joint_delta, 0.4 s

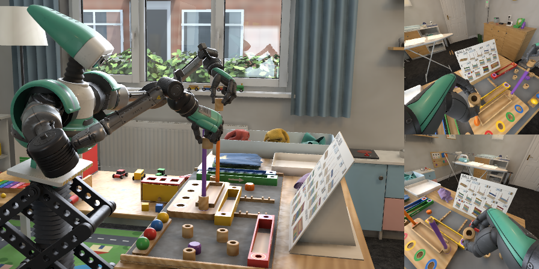R joints 72 61 -39 104 89 -72 37, 549 -200 277, -9 52 -85, 99 17 0, 15, tips 15 26 124, 15 65 125, 7 45 63, -10 43 56, -22 42 51. L joints 87 59 -45 97 99 -80 32, 537 190 345, -16 -49 -86, -96 26 3, 24, tips 14 -25 125, 24 -64 126, 6 -64 125, -10 -43 56, -22 -42 51. Torso joints 190. Base. Camera 731 -1541 549, -14 97 -19, 99 15 1

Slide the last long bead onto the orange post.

R500500500500500500500486t501510498i501490497m500500500r500499500l500500500 L494503496513490504503485t501487497i498509498m500504498r500500500l500500500 B500500500
